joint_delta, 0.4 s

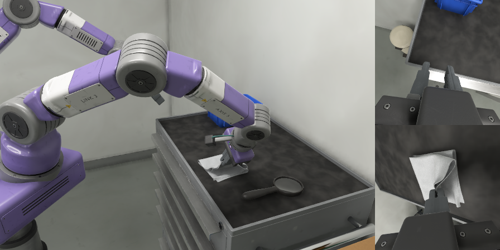R joints 83 39 29 78 8 61 -25, 330 -566 52, 41 41 -81, -57 -58 -58, 3. L joints -41 56 0 84 -37 21 27, 511 -235 134, 43 -38 -82, -66 -76 0, 30. Torso joints 335. Camera -426 -787 547, 82 38 -44, 41 -91 -1

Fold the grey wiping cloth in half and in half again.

R565599540427568571422498 L500500500500500500500500
